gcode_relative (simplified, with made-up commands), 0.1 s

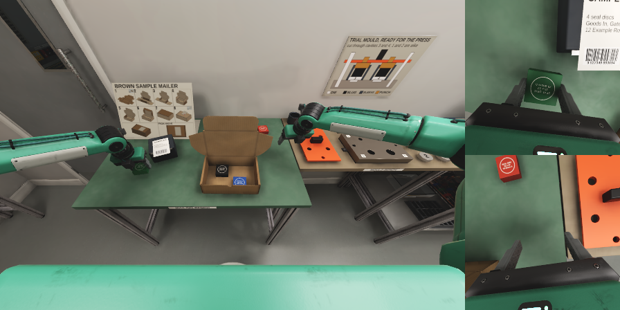R 673 -269 112, 37 3 -93, 7 -100 0, 82. L 556 410 68, 20 4 -98, 19 -98 0, 58. Base. Head 0 48. Camera 135 1 619, 67 0 -75, 0 -100 0

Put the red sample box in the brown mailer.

T1 G91 G1 X23.3 Y1.1 Z-0.2 A-0.3 B-0.2 C0.3 S82.3
T2 G91 G1 X-0.3 Y-0.3 Z0.3 A0.0 B0.0 C0.0 S52.5
